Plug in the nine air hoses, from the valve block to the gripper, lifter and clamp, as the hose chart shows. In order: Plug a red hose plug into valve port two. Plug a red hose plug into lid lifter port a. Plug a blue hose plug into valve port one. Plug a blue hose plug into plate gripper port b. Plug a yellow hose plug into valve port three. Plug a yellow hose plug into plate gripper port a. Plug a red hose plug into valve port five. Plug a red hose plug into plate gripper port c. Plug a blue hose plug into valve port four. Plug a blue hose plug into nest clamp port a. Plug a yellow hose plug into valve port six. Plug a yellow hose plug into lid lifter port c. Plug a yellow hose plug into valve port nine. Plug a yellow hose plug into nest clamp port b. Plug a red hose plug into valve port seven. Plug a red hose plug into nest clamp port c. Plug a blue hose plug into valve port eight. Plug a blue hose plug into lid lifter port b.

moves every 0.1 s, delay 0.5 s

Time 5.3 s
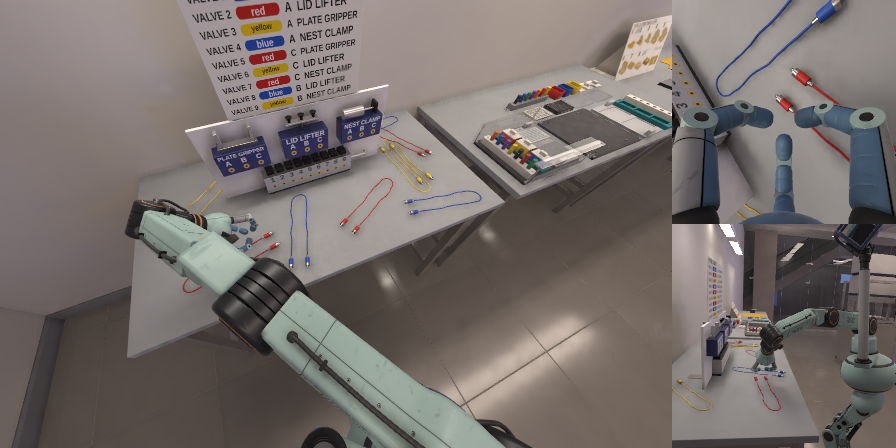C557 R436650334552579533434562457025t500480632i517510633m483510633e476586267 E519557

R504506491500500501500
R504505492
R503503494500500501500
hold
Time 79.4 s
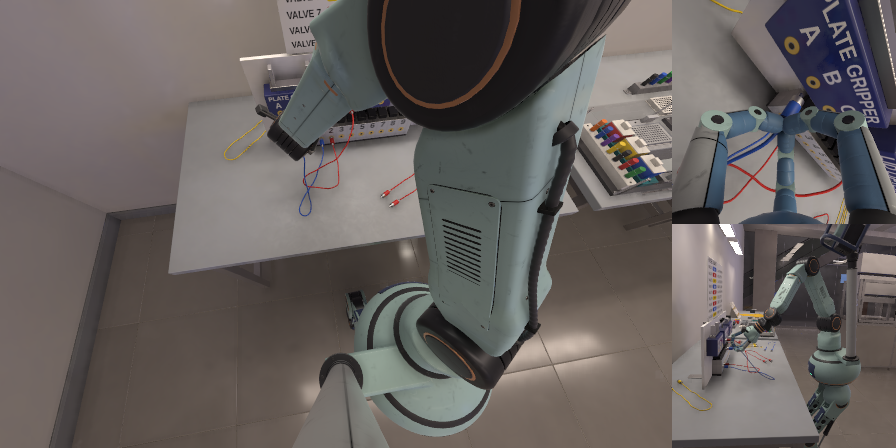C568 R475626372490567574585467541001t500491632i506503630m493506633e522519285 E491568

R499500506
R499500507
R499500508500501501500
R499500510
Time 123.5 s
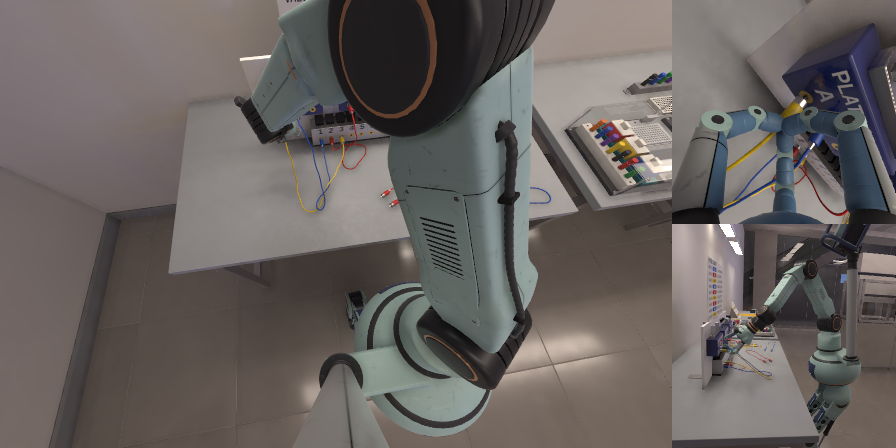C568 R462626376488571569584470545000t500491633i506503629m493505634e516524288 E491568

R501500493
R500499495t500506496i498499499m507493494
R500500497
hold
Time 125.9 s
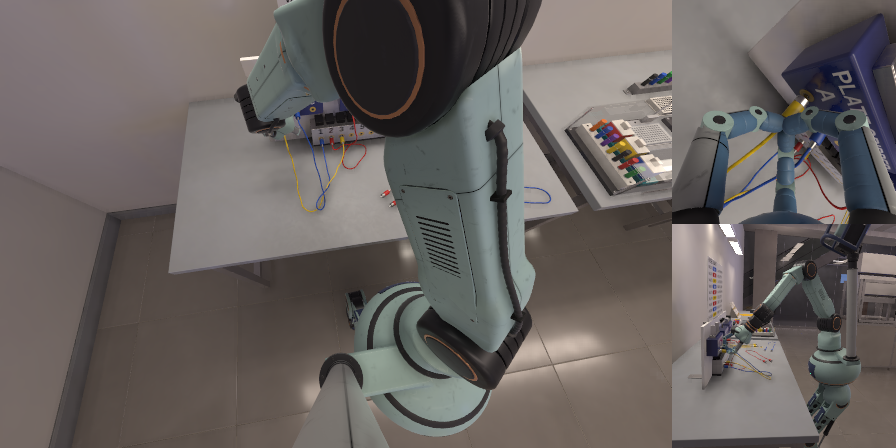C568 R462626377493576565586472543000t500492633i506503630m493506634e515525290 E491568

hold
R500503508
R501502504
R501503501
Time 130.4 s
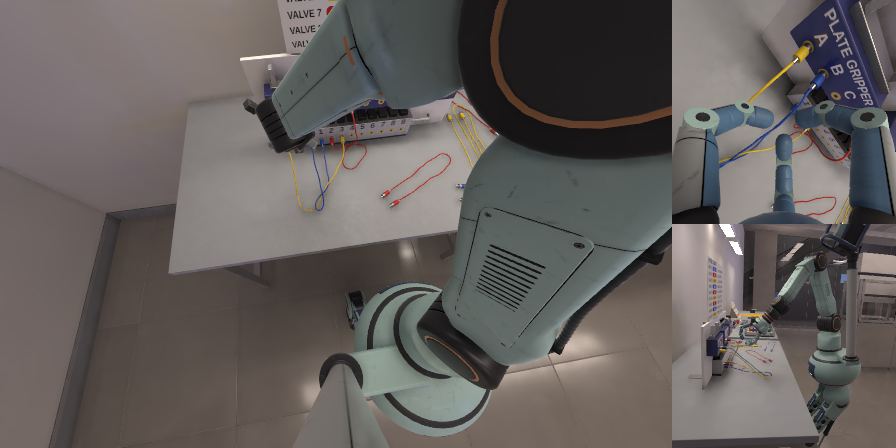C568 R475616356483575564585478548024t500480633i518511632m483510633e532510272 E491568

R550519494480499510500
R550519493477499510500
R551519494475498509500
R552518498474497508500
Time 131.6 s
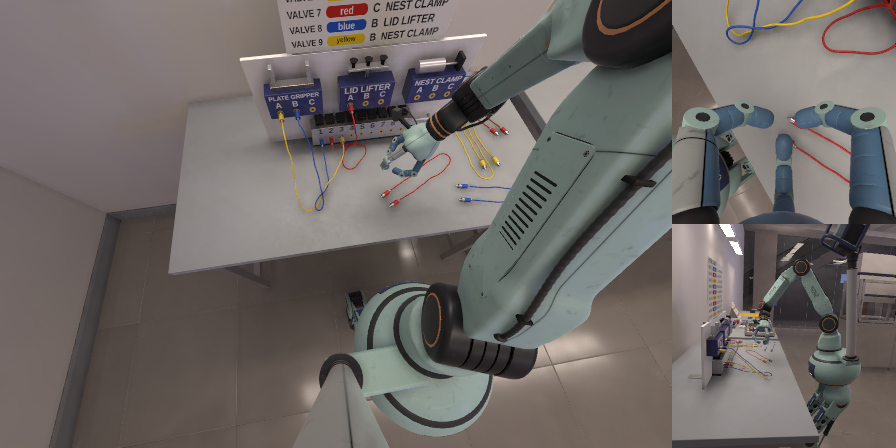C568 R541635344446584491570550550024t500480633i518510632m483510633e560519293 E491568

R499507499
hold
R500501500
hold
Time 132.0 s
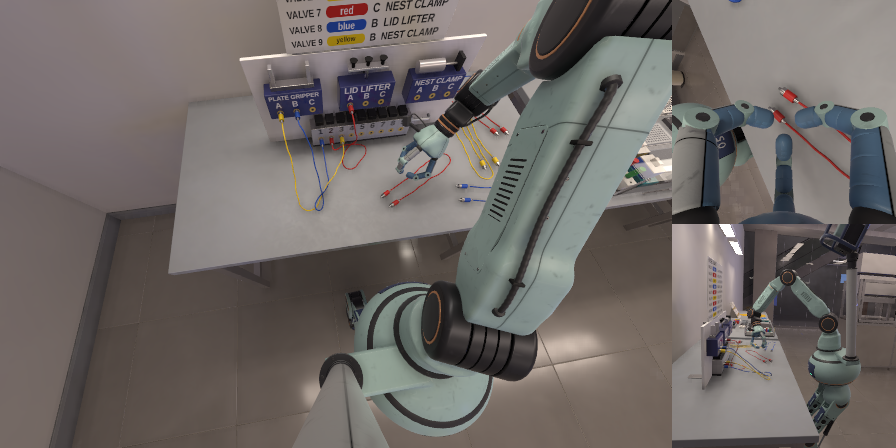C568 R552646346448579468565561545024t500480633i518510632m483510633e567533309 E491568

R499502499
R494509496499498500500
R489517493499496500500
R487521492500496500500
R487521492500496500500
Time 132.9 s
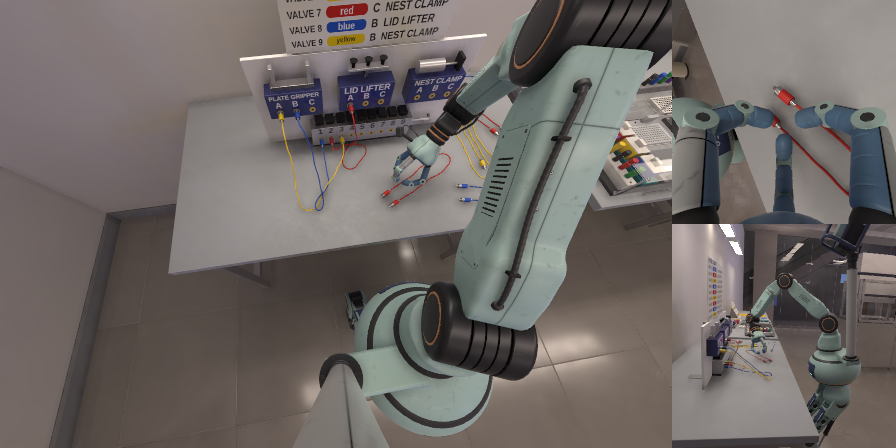C568 R550654344450579463564562546024t500480633i518510632m483510633e566538314 E491568

R500502500
hold
hold
hold
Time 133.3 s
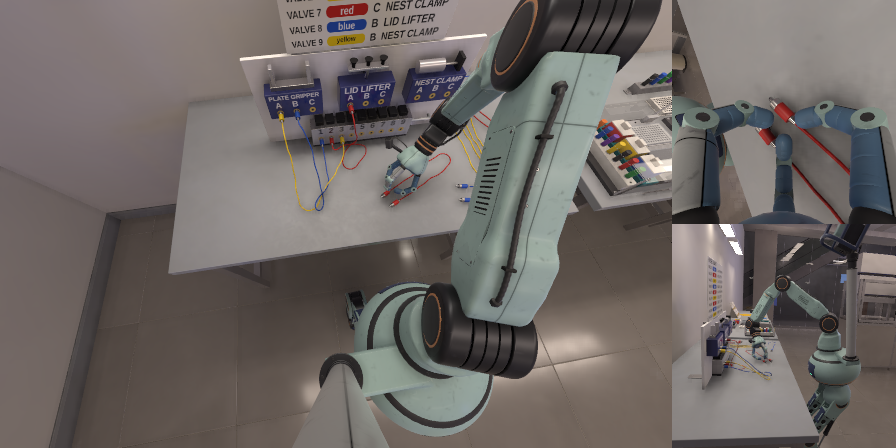C568 R545662341452579461562562549024t500480633i518510632m483510633e564542317 E491568

R500500499
R499501499
R499503499501501499500
R500504500
R501502500500500500500
Rt500505500i496497500m505497500
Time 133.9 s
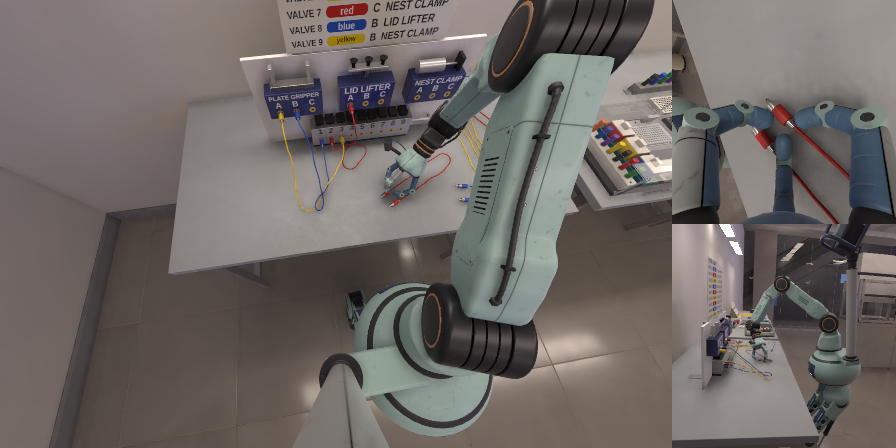C568 R545663341452579462562562549024t500480633i518510632m483510633e564542317 E491568

R500500500
Ri496497500
Rt500504500i496498500m505497500
Rt500504500i496498500m505497500
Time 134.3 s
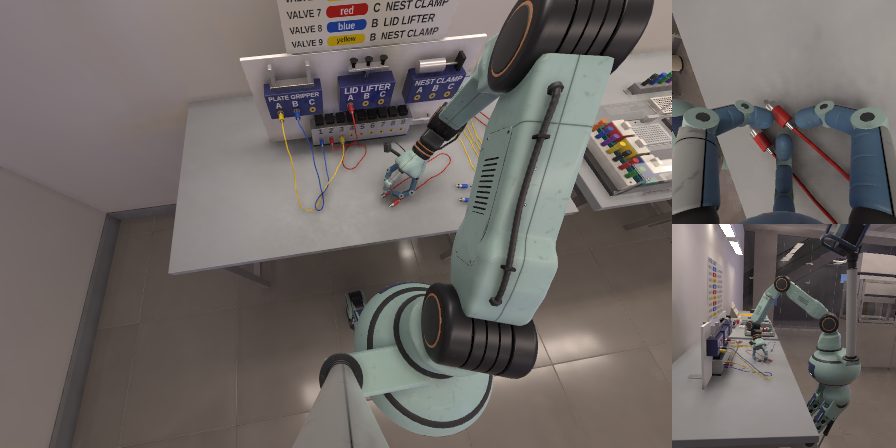C568 R545664341452579462563561549024t500480633i518510632m483510633e564542317 E491568

Rt500504500i496498500m505497500
Rt500504500i496498500m505497499
Rt500504500i499500500m501500499
Rt500501499i497499498m503499498
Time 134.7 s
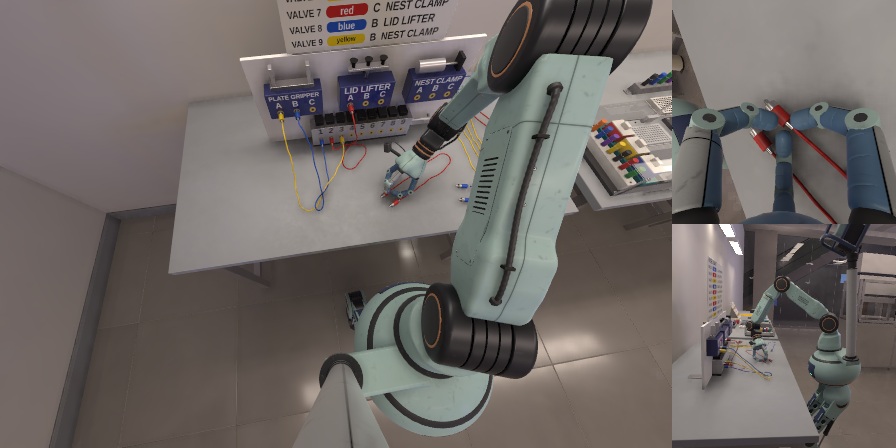C568 R545664341452579462562561549014t500485633i514508632m487507633e564543318 E491568

R500501500t500502498i494497495m506497495
Ri494496495
Ri493496495m507497495
Ri492496494
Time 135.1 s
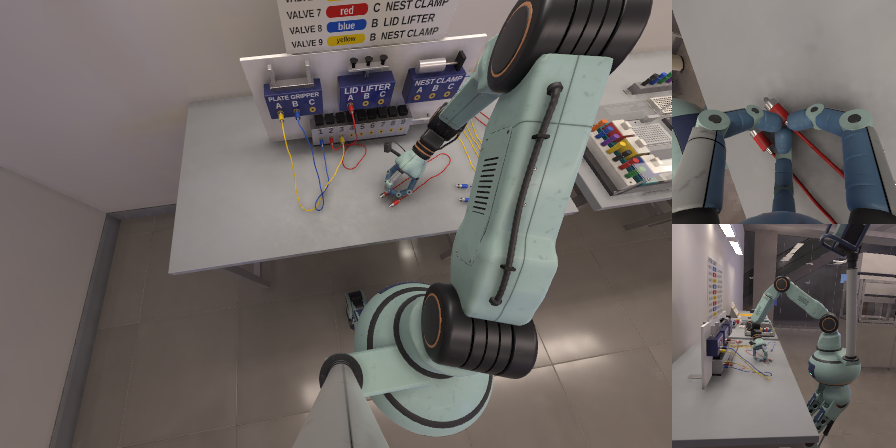C568 R545664341452579462562561549006t500489633i511506634m491505634e564543318 E491568

Rt500502499m508497495
Rt500503499i491496493m509497494
R500499500i490496492m510497493
R500496500t500503499i489495492
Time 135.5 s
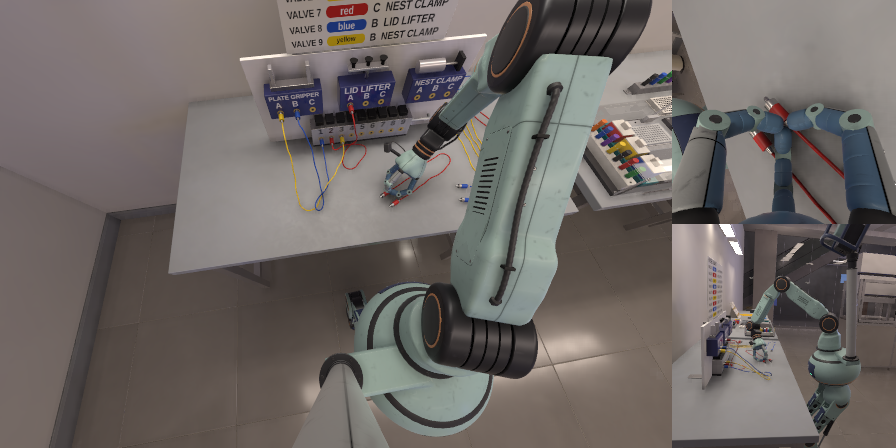C568 R545664341452579462562561549005t500491631i511506633m491504633e564543318 E491568

R500492500t500505498m510495493
R500488500t500505497i490495493m510495492
R500485500m511495492
R500482498500503501500t500504498i491496494m510495493
R500479497499507502500
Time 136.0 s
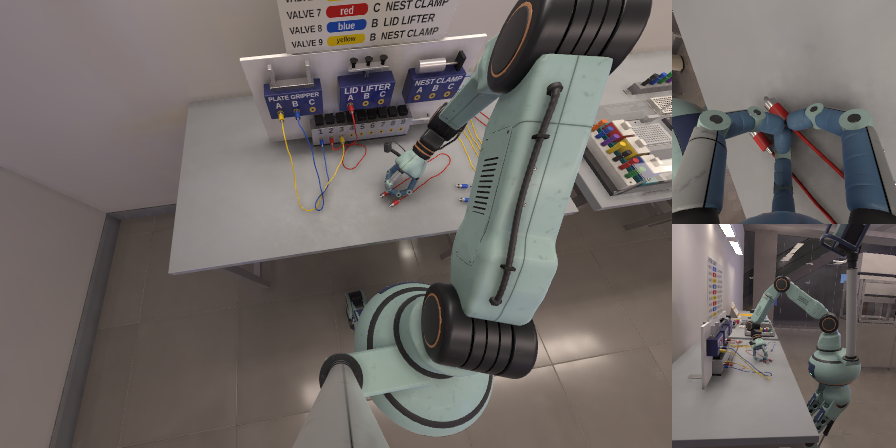C568 R545664341452579462562561549003t500492631i510505633m492503633e564543318 E491568

R500477495499511503500
R500478493499515504500
R501479492498520505500
R501480491498523505500
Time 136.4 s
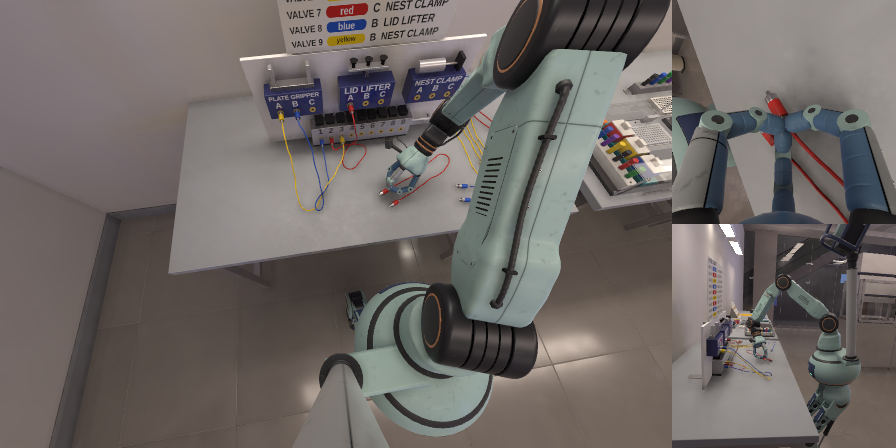C568 R545659341452579462562561549001t500493631i509504632m493503632e563539315 E491568

R501481491498524505500
R501482491498524505500
R501482490498524505500
R500482490499523505500
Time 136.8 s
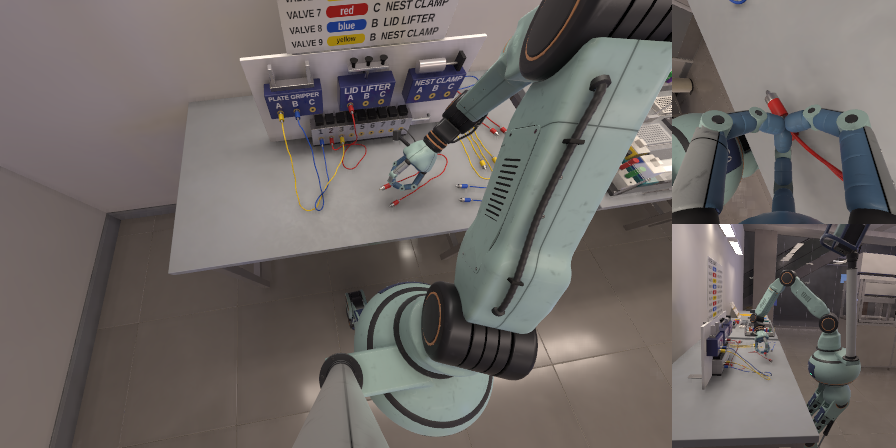C568 R545650339443577470567564538001t500493631i509504632m493503633e565532308 E491568

R499482493499523505500
R498483496498524506500
R496485502499524506500
R494488510499524506500
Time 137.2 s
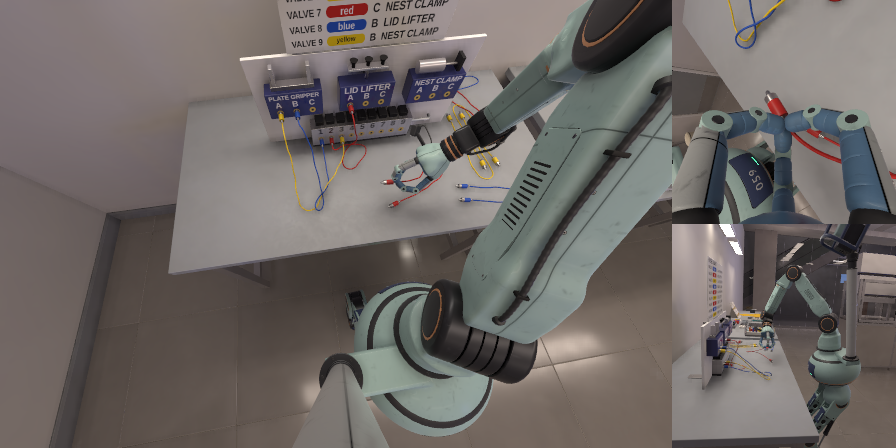C568 R545641336431571491571570511001t500493631i509504632m493503633e568524298 E491568

R492493520499523506500
R491499528498523507500
R490507531496522508500t500505497i490495493m511495492
R489514531494522508500t500506496i488494492m512494491
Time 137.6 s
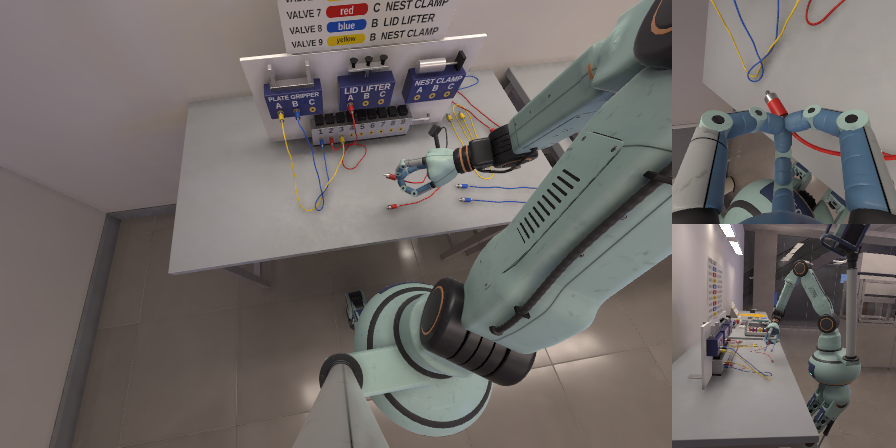C568 R545633333426566516564576484001t500493631i509504632m493503633e568516288 E491568

R487520528493522508500t500507495i487494490m514493489
R486523525492522508500i487494490
R485525523491522507500
R485524521491522506500t500505497i491496494m510496493
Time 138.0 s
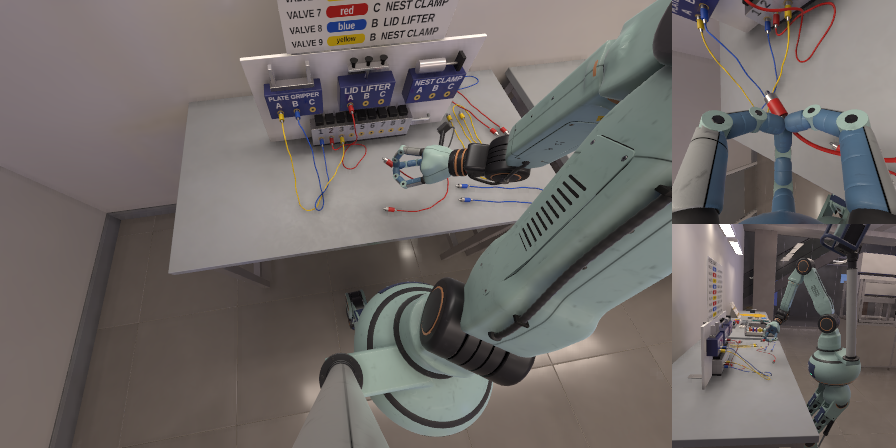C568 R542630342430559540547580463001t500493631i509504632m493503633e566514285 E491568

R485524518491523505500t500502499i495499497m507498496
R485523517492522505500m506498496
R487523522493518503500
R489521528495513502500
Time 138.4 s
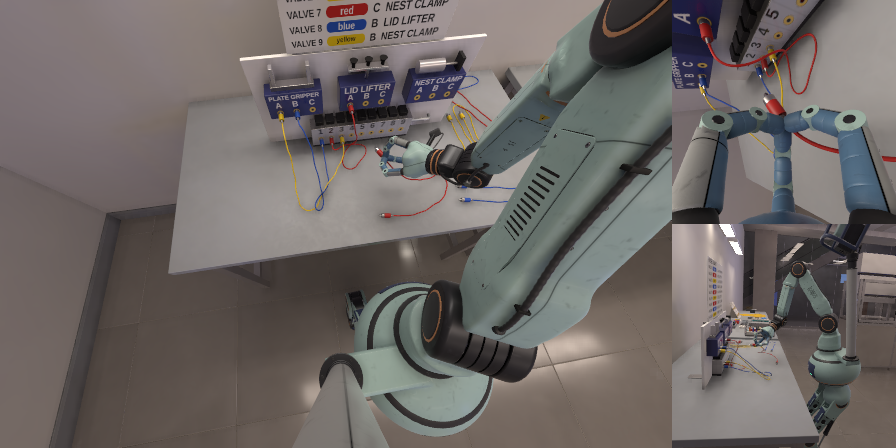C568 R537637355439556556520579443000t500493631i508503632m493502633e563520295 E491568

R492515525498507501500
hold
hold
hold
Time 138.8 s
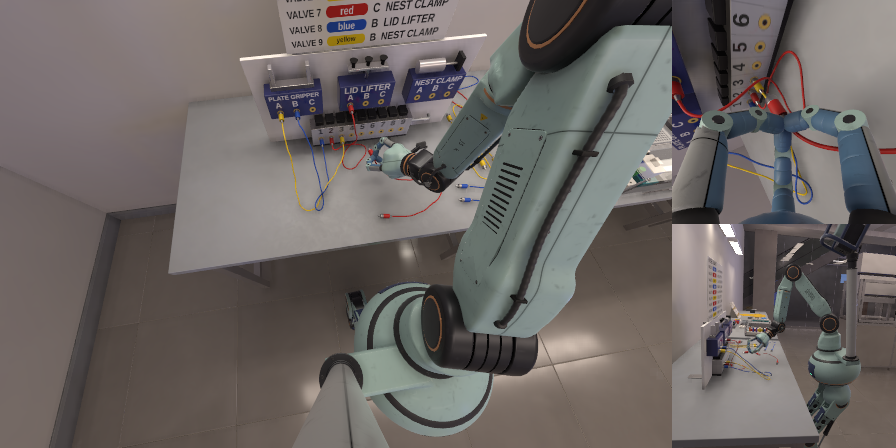C568 R531648364454559566492571430000t500492632i508503632m493503633e556526303 E491568

hold
hold
hold
R499502504502499500500
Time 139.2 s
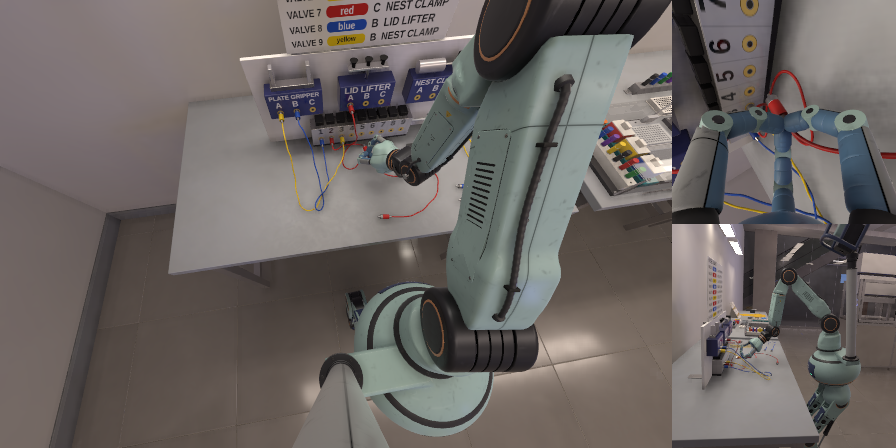C568 R528654373461562568482567429000t500492632i508503632m493503633e551531309 E491568

R499504509505499501500
R498504511506499501500
R498503510505498501500
R498503508505498501500
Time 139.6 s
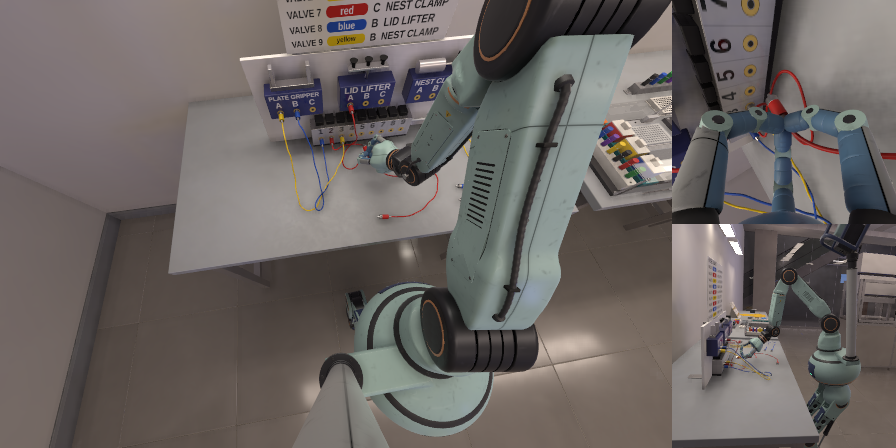C568 R528654373461562568482568429000t500492632i508503632m493503633e551531309 E491568

R499503507504499501500
R499503506503499501500
R499502505503499501500
R499501503502500500500
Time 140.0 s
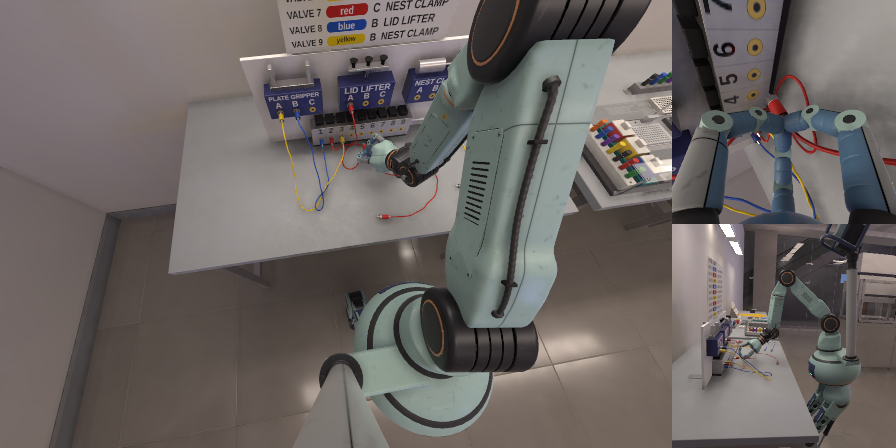C568 R527655376460557571482572432000t500492632i508503632m493503633e551534312 E491568

hold
hold
hold
hold
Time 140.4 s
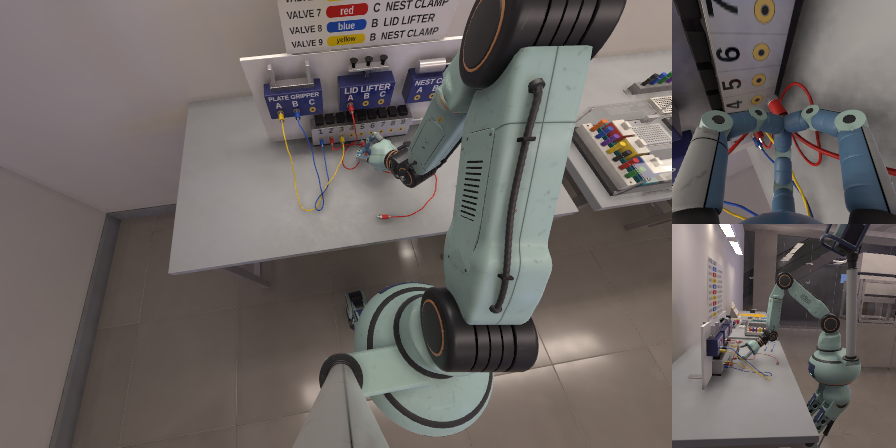C568 R527656379457553573483575436000t500492632i508503632m493503633e552538315 E491568

hold
hold
hold
hold
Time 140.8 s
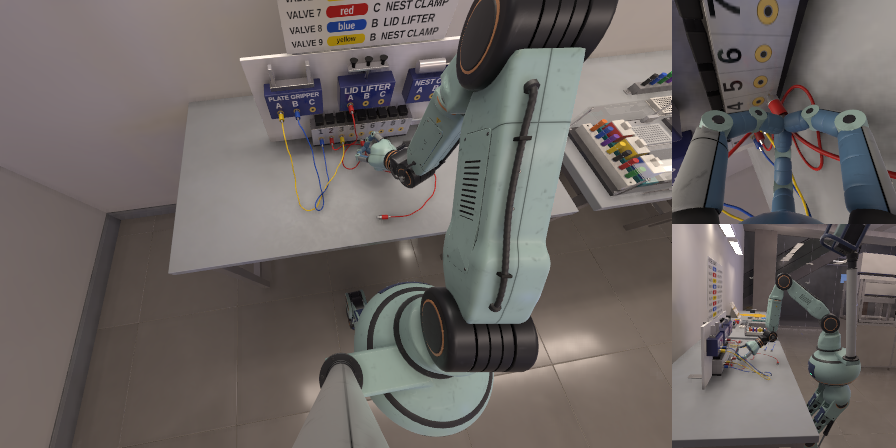C568 R526656380457551574483576437000t500492632i508503632m493503633e552539316 E491568

hold
hold
hold
R500500502502501501500
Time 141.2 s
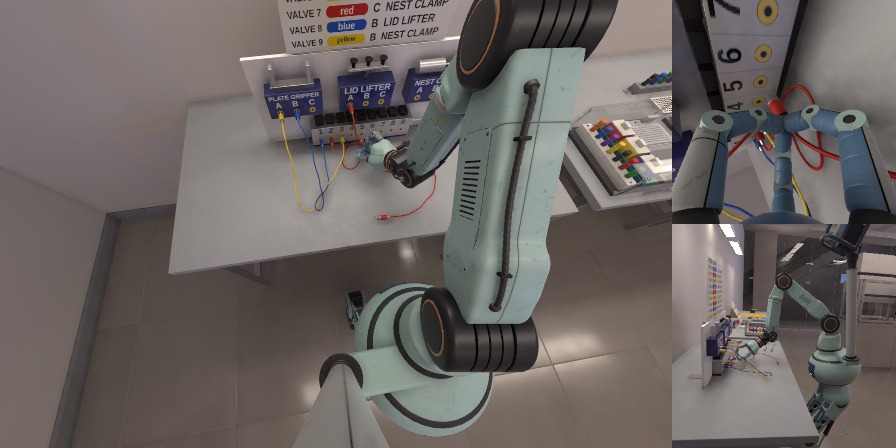C568 R526656380457551574483576437000t500492632i508503632m493503633e552539316 E491568

R500500504504502501500
R500500506505502500500
R500500506505502500500
R499500505
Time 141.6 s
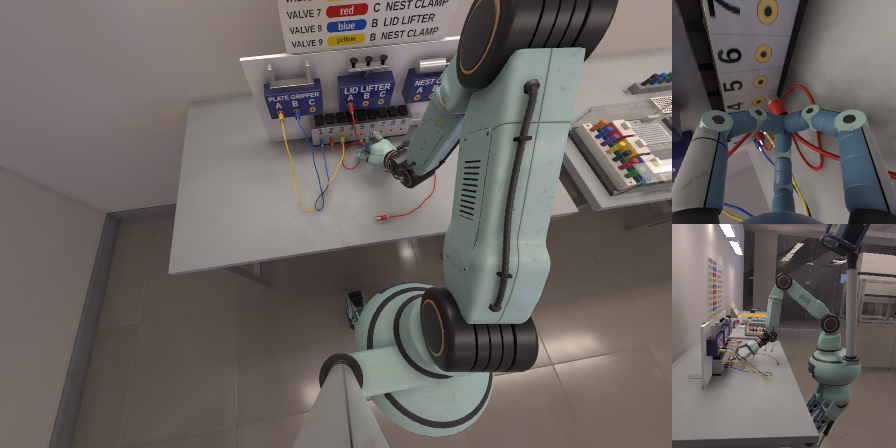C568 R526656380457551574483576437000t500492632i508503632m493503633e552539316 E491568

R499500505
R499500506
R499500506
R499500506
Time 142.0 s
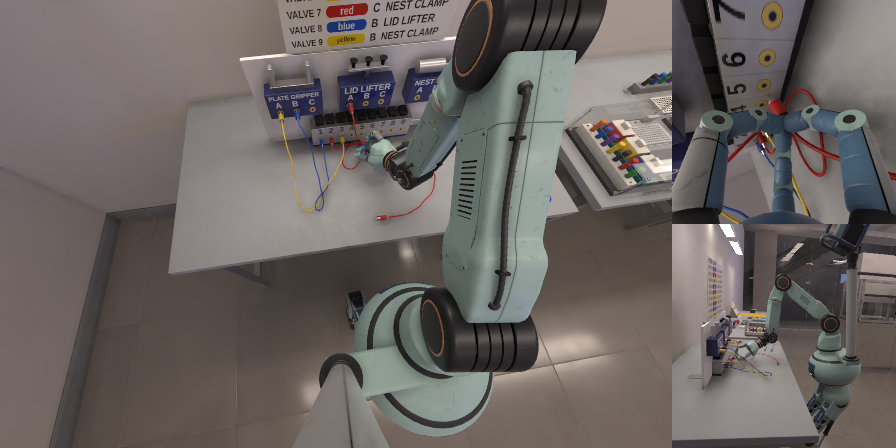C568 R527656382458547578481579442000t500492632i508503632m493503633e551541317 E491568

R499500507
R499500509i495498497
R498500511
R498500512
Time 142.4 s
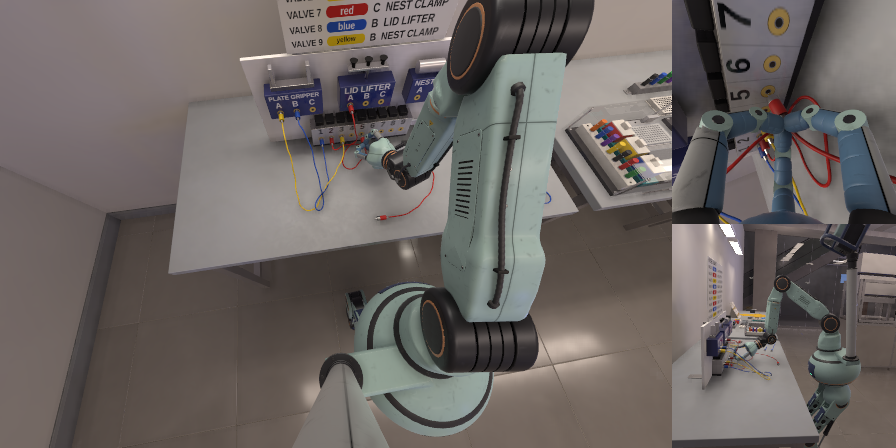C568 R526656384459546579480580444000t500492632i508503632m493503633e550542318 E491568

R498499513
R498500513
R498501511
R498501511
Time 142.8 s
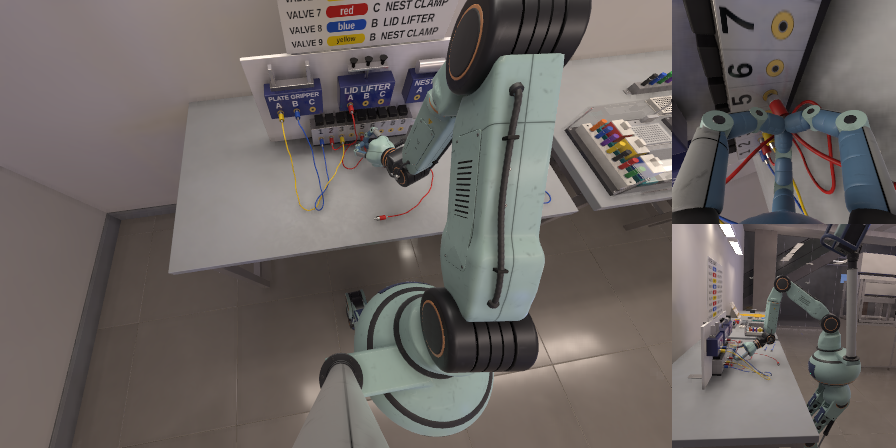C568 R526656386459546579480580443000t500493631i508505632m493504633e550543319 E491568

Rm507495498
R499501507
R500501502
R500501500
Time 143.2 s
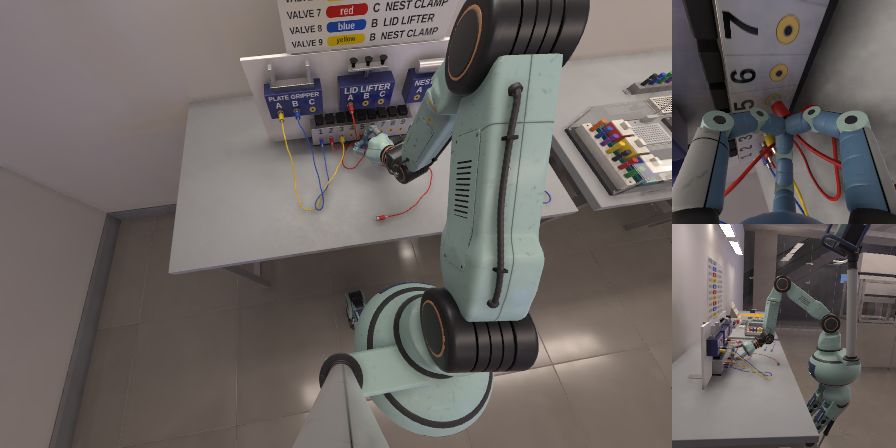C568 R526656388459546579480580443000t500494630i507505631m492505632e550543319 E491568

R500501498
R500501498
Rm506497496
Rt500503498i494498496m507497495
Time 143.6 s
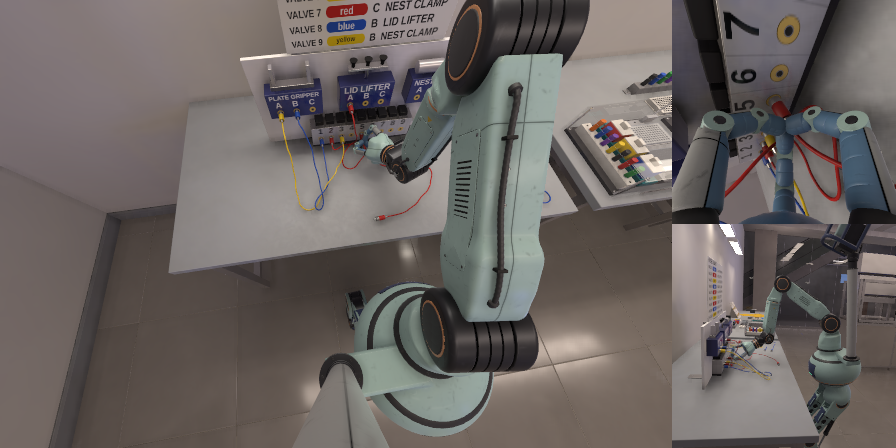C568 R526656388459546579480580443000t500494630i507505631m493505632e550543319 E491568

Rt500504498i494497496m508496495
Ri494497495m508496494
R500500500t500500499i497499497m503499496
Rt500493500i504504499m495504498
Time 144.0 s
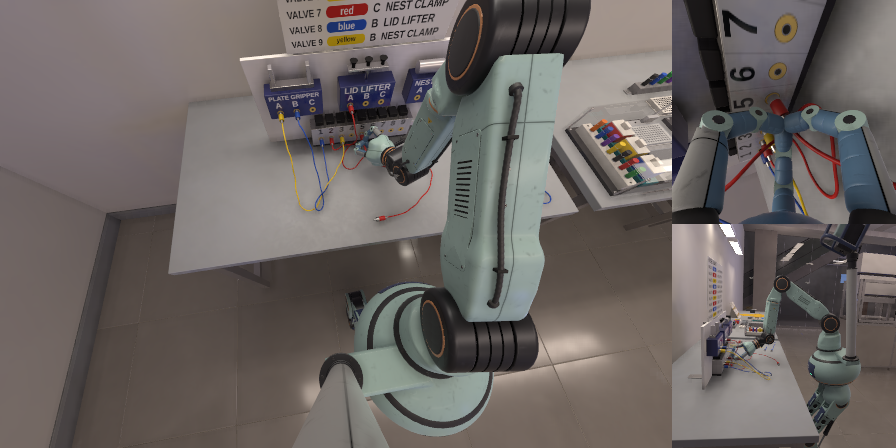C568 R526656387459545579480580444000t500492632i508504632m494503633e550543318 E491568

Rt500488502i509506501m490507500
R500500500t500489502i510507501m489507501
hold
Ri503502500
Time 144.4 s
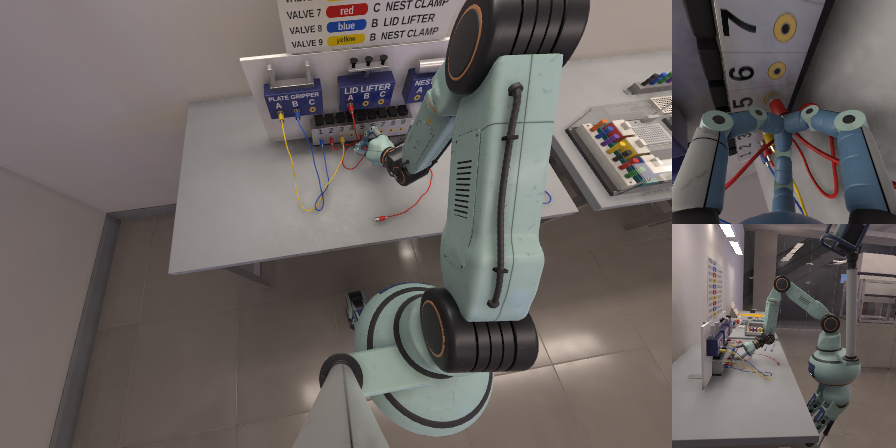C568 R526656387459546579480580444000t500492632i508503632m494503633e550543319 E491568

hold
hold
hold
R500500501
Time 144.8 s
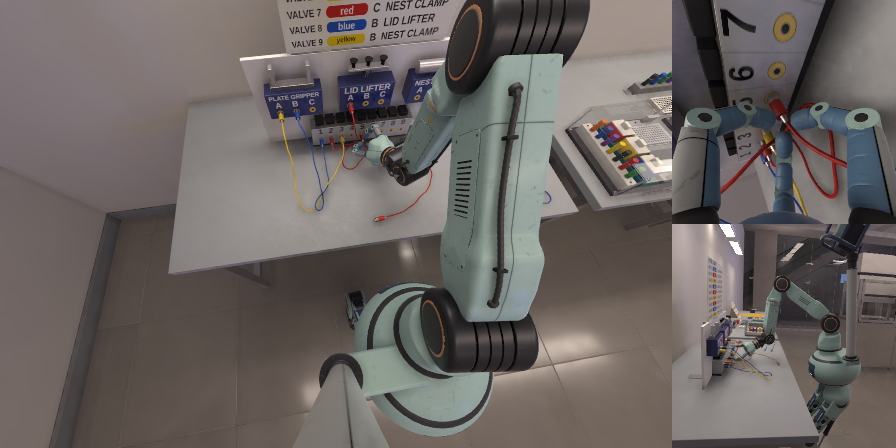C568 R526656387459546579480580444020t500481633i516509632m485509632e550543319 E491568

hold
R500499500
R500498499
R500497498
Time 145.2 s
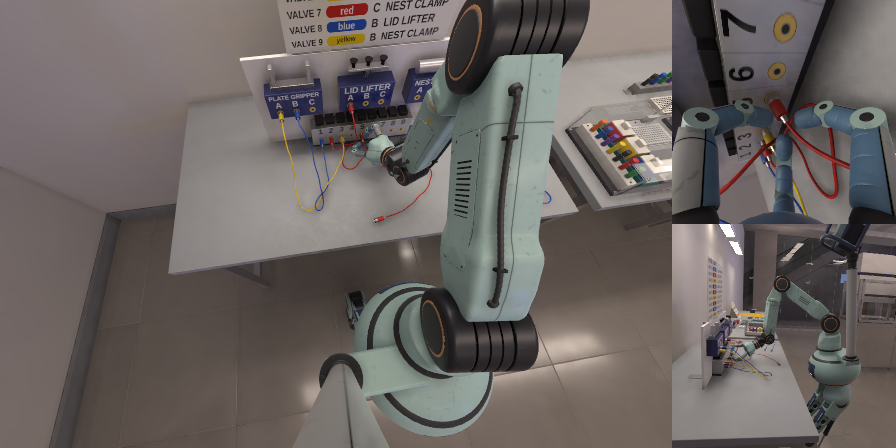C568 R526656387459546579480580444024t500480633i517510632m482510633e550543319 E491568

R501494495
R501491493
R501489491
R501490491
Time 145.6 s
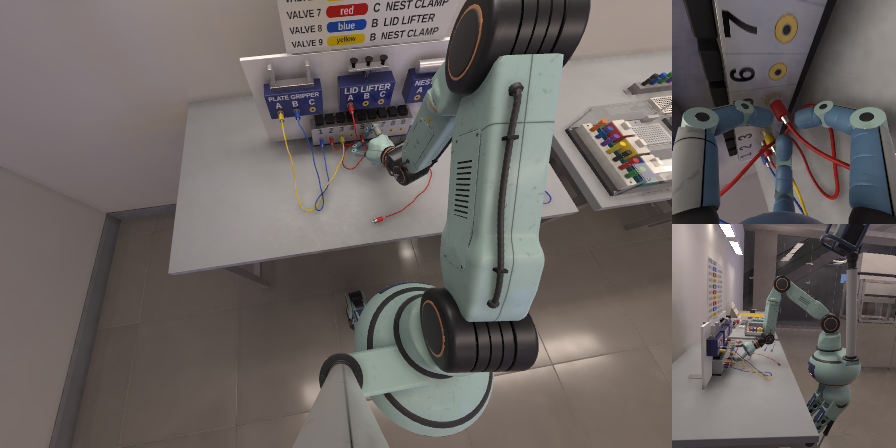C568 R526656387459546579480580444025t500480633i517510632m482510633e550543318 E491568

R501494495
hold
hold
R502496491
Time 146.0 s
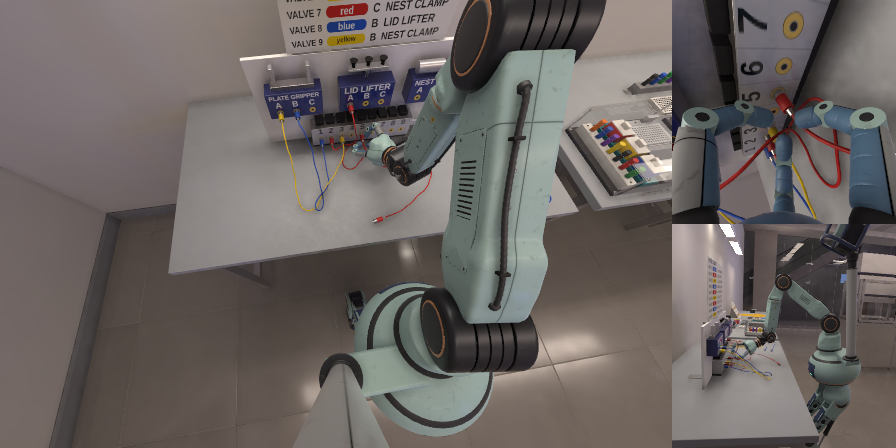C568 R526653384459546579480580444025t500480633i517510632m482510633e550540317 E491568

R504490481
R506486472
R508485467501497500500
R511486471503490498500
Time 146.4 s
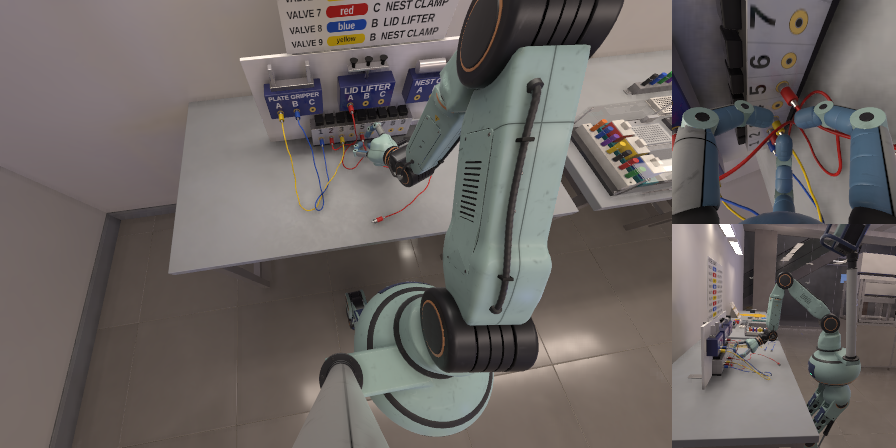C568 R526651383459546579480580444025t500480633i517510632m482510633e551538314 E491568

R514488479504485497500
R515489481504481496500
R514490479504479495500
R512492475503479494500
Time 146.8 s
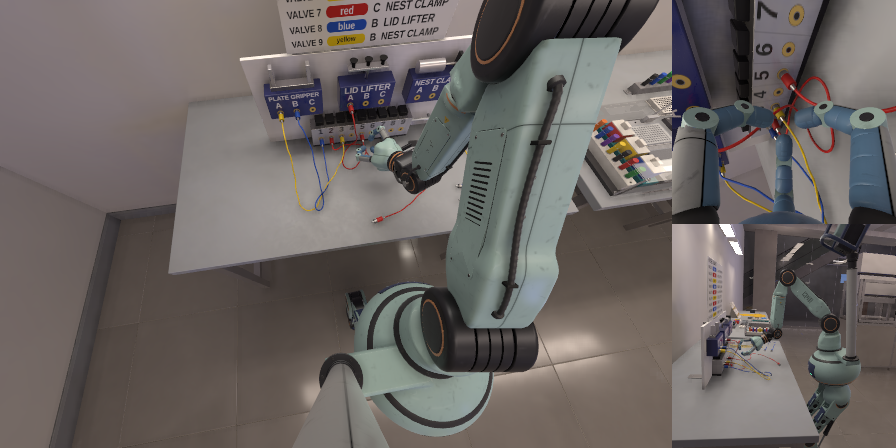C568 R528646373459546579481580444025t500480633i517510632m482510633e552533311 E491568

R511493470502478493500
R509495469502478493500
R508497470502478493500
R508498473503478493500
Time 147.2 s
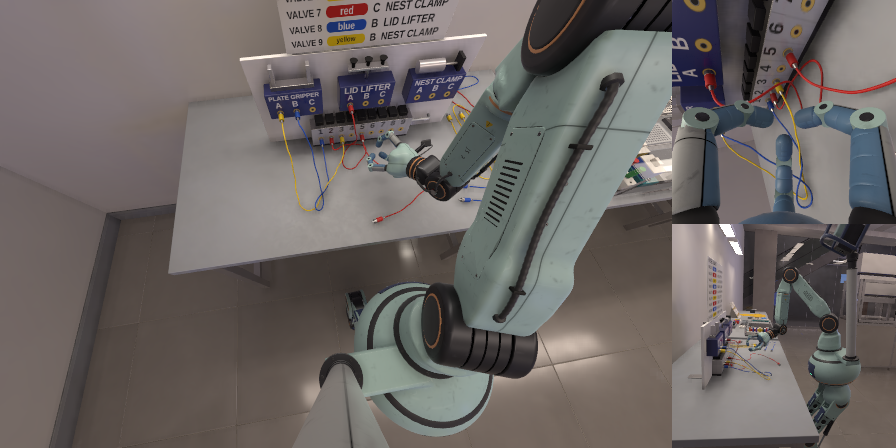C568 R534641363444544571498584446025t500480633i517510632m482510633e561528305 E491568

R509498477503478493500
R509499480503478492500
R508500483504478491500
R508500485504478491500
